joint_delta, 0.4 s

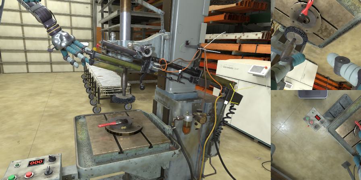R joints -35 27 12 55 -21 112 -50, 548 57 833, 0 0 -100, 0 100 0, 202, tips 0 -119 232, 37 116 235, 0 116 235, -37 116 235. L joints 6 -12 -6 133 -67 44 20, 479 529 495, 32 46 -83, -94 21 -25, 53, tips 0 43 231, 37 -158 212, 0 -39 234, -37 -157 213. Torso joints 224. Camera 1340 -416 648, -40 88 -26, 91 42 3

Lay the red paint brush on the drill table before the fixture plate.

R500500500500500499500500t500500500i500500500m500500500r500500500 L529560455521439403457502t500501501i500495494m500498501r500492493
